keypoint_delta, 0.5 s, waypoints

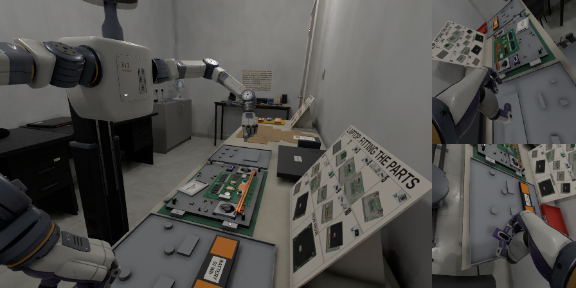R -203 347 245, -10 99 -12, 79 15 59, 9, tips 18 30 107, 18 63 108, 7 44 63, -10 42 56, -22 41 51. L 150 289 996, 0 100 0, 7 0 100, 34, tips 15 -13 109, 15 -80 110, 6 -44 75, -10 -40 66, -21 -39 60. Base. Camera 380, 1 30 95, 100 -3 0

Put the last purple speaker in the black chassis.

R591492653513506533507499504t500502498i501494497m500500500r500500500l501500500 L500500500500500496501500505t500500500i500500499m500500500r500500500l500500501 B500500500
